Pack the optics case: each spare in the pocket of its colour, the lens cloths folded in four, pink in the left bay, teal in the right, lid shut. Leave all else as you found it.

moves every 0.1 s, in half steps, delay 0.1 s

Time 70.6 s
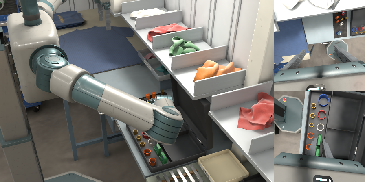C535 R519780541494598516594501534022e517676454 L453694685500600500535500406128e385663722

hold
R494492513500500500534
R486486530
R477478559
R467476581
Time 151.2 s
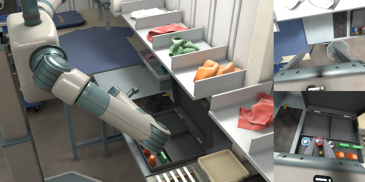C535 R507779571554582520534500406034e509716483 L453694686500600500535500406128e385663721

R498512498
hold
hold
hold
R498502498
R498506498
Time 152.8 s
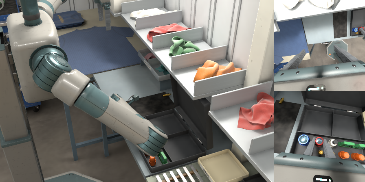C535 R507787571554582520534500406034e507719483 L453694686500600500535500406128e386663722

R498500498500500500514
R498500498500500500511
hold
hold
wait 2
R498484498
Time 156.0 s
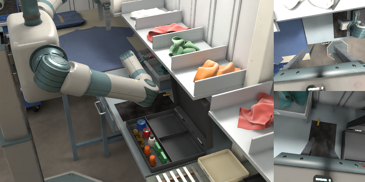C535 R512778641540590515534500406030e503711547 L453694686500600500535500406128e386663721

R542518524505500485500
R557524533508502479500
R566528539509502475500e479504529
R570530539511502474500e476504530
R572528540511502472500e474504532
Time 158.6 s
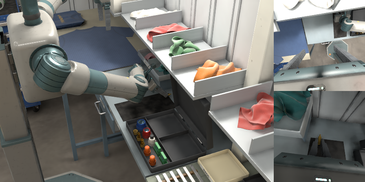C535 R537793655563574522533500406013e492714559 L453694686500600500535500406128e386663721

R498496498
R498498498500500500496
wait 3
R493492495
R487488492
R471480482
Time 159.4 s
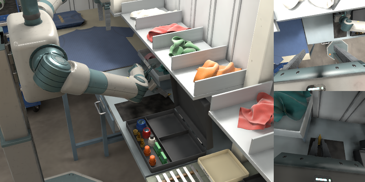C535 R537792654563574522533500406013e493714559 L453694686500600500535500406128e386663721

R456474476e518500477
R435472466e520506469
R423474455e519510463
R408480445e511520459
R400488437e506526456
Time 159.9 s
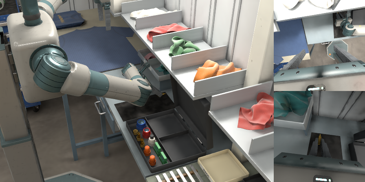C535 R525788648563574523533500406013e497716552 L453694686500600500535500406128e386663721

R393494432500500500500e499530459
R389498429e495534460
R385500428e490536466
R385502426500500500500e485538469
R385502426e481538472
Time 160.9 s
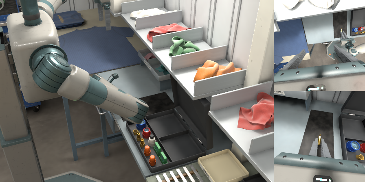C535 R483788622563574524534501406013e491730539 L453694686500600500535500406128e386663721

R436516460
R464518475
R484514489
hold
R498502498500498500500
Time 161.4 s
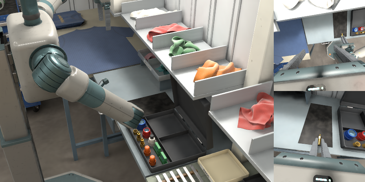C535 R475791617563574523534501406013e487734537 L453694686500600500535500406128e386663721

R498498498
hold
hold
R498502498
R498506498
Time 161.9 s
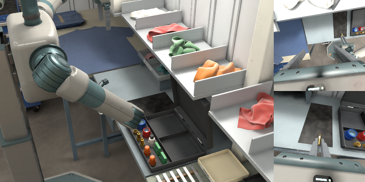C535 R474792617563574524535501406013e487734537 L453694686500600500535500406128e386663721

hold
R498504498
hold
hold
hold
R500498498500500500519
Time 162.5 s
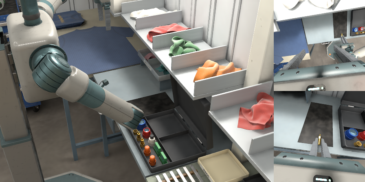C535 R474793617563574524535501406013e487734537 L453694686500600500535500406128e386663721

hold
hold
hold
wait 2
R498498498497500506500
R500496498493500515500
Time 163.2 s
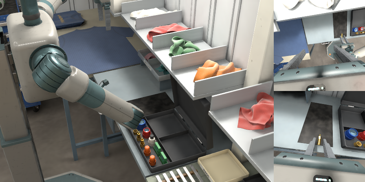C535 R475793617562575523535500406032e487734537 L453694686500600500535500406128e386663721

R502494500489500526500
R502492500487500538500e528480491
R502494498484500544500e530478489
R502498498483500548500
R502500498483500550500
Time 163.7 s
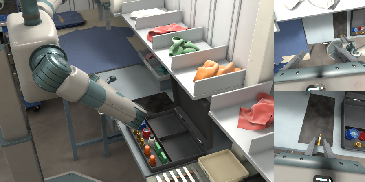C535 R475792617544589516535500406032e491731535 L453694686500600500535500406128e386663721

R502502500483500550500
R502502498483500550500
R502502500483500550500e518482503
R502500500483500550500
R502498500483500550500
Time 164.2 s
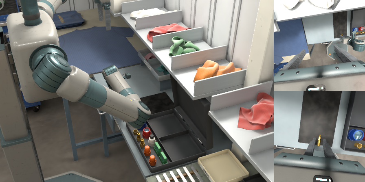C535 R476793618512599504534500406032e495728534 L453694686500600500535500406128e386663721

R500496500483500550500
R500494500483500550500
R502494498483500550500
R502494498483500548500
R502492498483500548500
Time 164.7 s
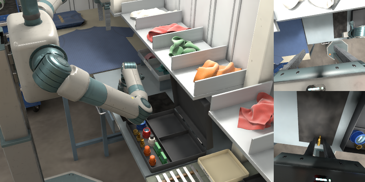C535 R476793618480598492535500406032e496726538 L453694686500600500535500406128e386663721

R500492500483500548500
R500494498481500549500
R500496500483500548500
R500498498484500542500
R500498500488500532500
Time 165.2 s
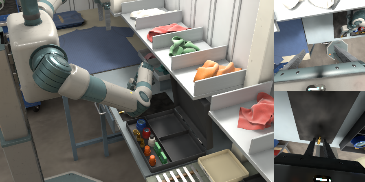C535 R477792618450585481535500406032e493723548 L453694686500600500535500406128e386663721

R498496500492502521500
R498496498
hold
hold
hold
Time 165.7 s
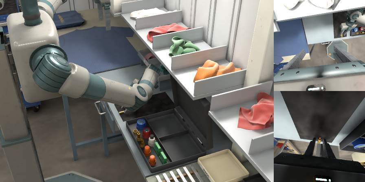C535 R477792618442579479534500406032e491721553 L453694686500600500535500406128e386663721

hold
R498502498
R498504498
hold
hold
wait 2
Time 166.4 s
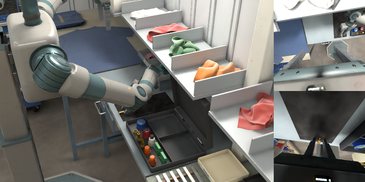C535 R477793618442579479534500406032e491721553 L453694686500600500535500406128e386663721

R498498498502500500495
hold
R498498498500500500495
hold
R498498498500500500495
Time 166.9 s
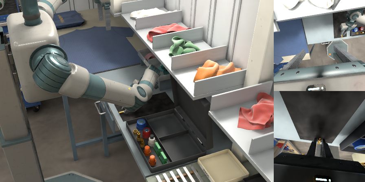C535 R477793618442579479534500406022e491721553 L453694686500600500535500406128e386663721

hold
R498498498500500500495
hold
R499498496500500500495
hold
R499498496500498498495
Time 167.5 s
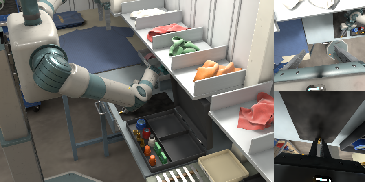C535 R477793618442579479534500406015e491721553 L453694686500600500535500406128e386663721

hold
hold
R500498498500500500500
hold
hold
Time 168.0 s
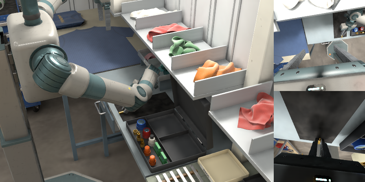C535 R477793618443579479534500406014e491721553 L453694686500600500535500406128e386663721

hold
R498488498
R498478498502500498500
R501464494504500491500
R504456489507500483500e532496459
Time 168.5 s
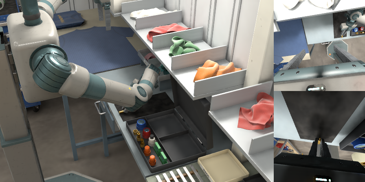C535 R477790618443580479534500406014e492721551 L453694686500600500535500406128e386663721

R508460481511500472500
R508470477515500464500
R509480475516500458500
R509484473516500456500
R511486476517500454500
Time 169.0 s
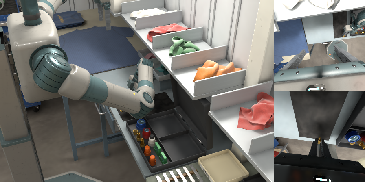C535 R479785615464592487534500406014e499722539 L453694685500600500535500406128e386663721

R511486476518500455500
R513484476518500455500
R513484474518500455500
R513484472517500454500
R514484468517500452500
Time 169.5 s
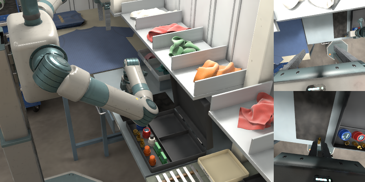C535 R482783610494600498534500406014e502723528 L453694686500600500535500406128e386663721

R515482464517500452500
R516482458519500453500e511498459
R517482450518500455500
R519484442518500455500
R518484434518500455500
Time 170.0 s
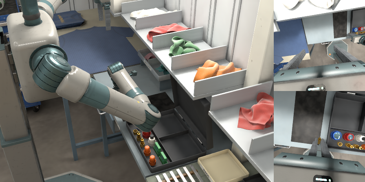C535 R485780602526596510534501406014e504723519 L453694686500600500535500406128e386663721

R517484428517500452500
R518484424517500452500e502506443
R518482422517500452500e502506443
R518482422517500452500e500506443
R519482420517502452500e498508445
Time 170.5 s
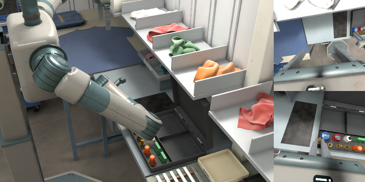C535 R489777588554582521535501406014e504725508 L453694686500600500535500406128e386663721

R518488422517502452500e494510446
R516494426516502456500e491512448
R510510443512500468500e489514457
R507526463508500479500e489514472
R503532482
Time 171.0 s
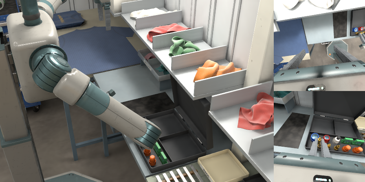C535 R492777576573563527535500406014e503727499 L453694685500600500535500406128e386663721

R501530492
hold
hold
hold
R498500498
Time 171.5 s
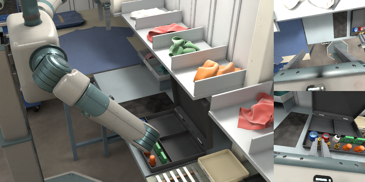C535 R492781575574561527534500406014e501729497 L453694686500600500535500406128e386663721

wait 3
R496502499
R496504499
R496508499
R496512497
R498516498
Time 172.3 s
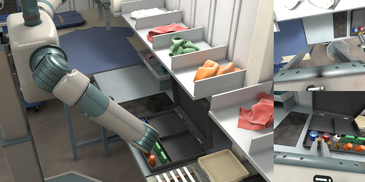C535 R492783575574562527534500406014e501729497 L453694686500600500535500406128e386663721

R498518498
R498516498
R498512498
hold
hold
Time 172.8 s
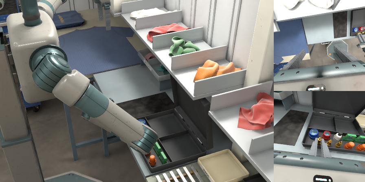C535 R492786575574561527534500406014e500731497 L453694686500600500535500406128e386663721

hold
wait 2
R498498498500500500514
R498498498500500500511
hold
hold
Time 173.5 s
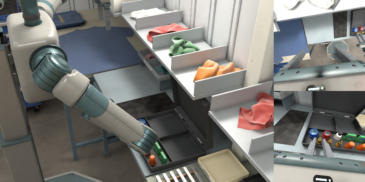C535 R492786575574562527534500406025e500731497 L453694686500600500535500406128e386663721

hold
hold
hold
R498492498500500502500e508492503
R494484497499500504500e509488504
R492470497499500508500e513484504
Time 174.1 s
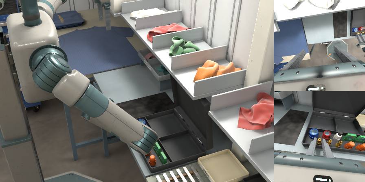C535 R491785575574562527535500406025e500730497 L453694686500600500535500406128e386663721

R489460494496500509500
R487452494496500513500
R485450493496500513500
R485456493496500511500
R489464494496500509500
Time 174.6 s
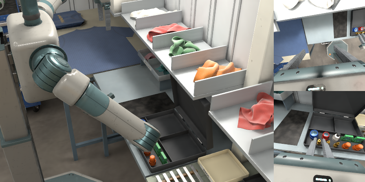C535 R489778575569568526535501406025e503727497 L453694686500600500535500406128e386663721

R493476495
hold
hold
hold
hold
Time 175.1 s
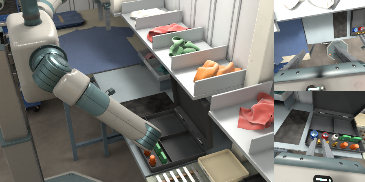C535 R488774574566571525535500406025e503727497 L453694686500600500535500406128e386663721

L505516497501500496472e494498499
L512538500503500494500e484500501
Re505494505 L522568502504500489500e474506499
L531592506507500485500e467518500
L535608506507500483500
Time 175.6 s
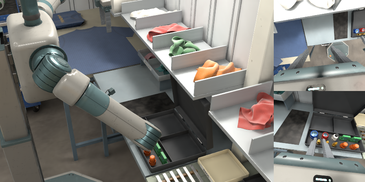C535 R488774574566571525535500406025e503726498 L456703686504600501535500406100e382664722

L539616507508500481500
L541614508508500479500
L548612507508500479500
L555606508508500477500
L565600512508500477500
